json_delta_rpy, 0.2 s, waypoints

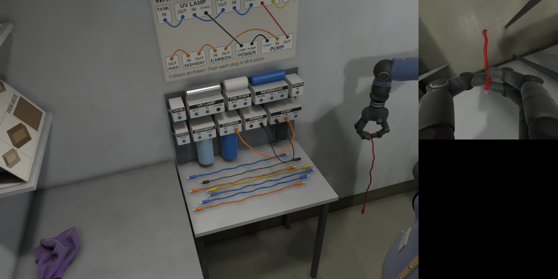R 255 -824 831, 0 0 -100, 98 21 0, 2, tips 0 -15 158, 15 7 162, -15 12 160. Base. Camera 328 638 1883, 38 -70 -61, -91 -41 -9

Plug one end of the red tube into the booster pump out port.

{"arm": {"position": {"x": 0.2, "y": 0.0, "z": 14.6}, "grip": 0.00, "thumb": {"thumb_x": 0.0, "thumb_y": 10.9, "thumb_z": -6.7}, "index": {"index_x": 0.0, "index_y": -11.7, "index_z": -7.0}, "middle": {"middle_x": 0.0, "middle_y": -10.0, "middle_z": -5.4}}, "base": {"forward": -0.1, "left": 0.4, "turn_left": 0.0}}
